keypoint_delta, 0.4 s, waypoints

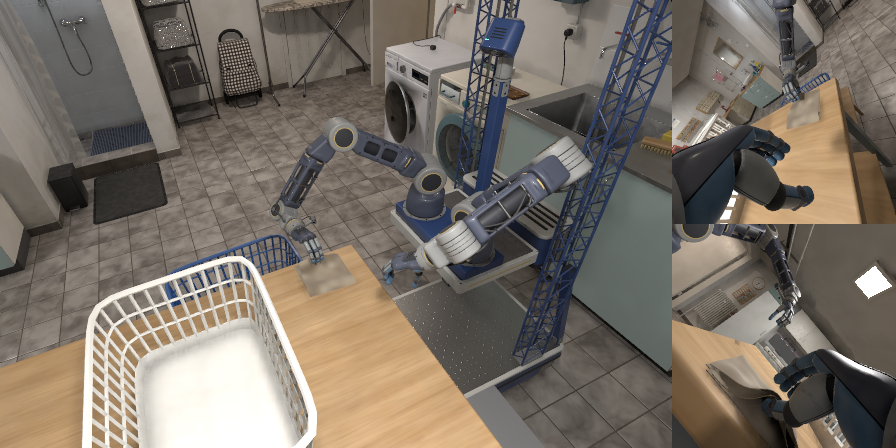R -116 912 966, 36 72 -59, 37 -69 -62, 21, tips 13 22 105, 18 56 105, 3 56 106, -11 54 102. L 120 792 744, -8 100 4, 90 9 -43, 48, tips 13 -9 105, 18 -69 106, 4 -69 106, -10 -70 102. Camera 1825, -4 63 78, 100 6 0

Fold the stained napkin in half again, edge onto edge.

R490500517498503504501497498t500500500i500500500m500501500r500503500 L500500500504501498496500502t500500500i500500500m500500500r500500500
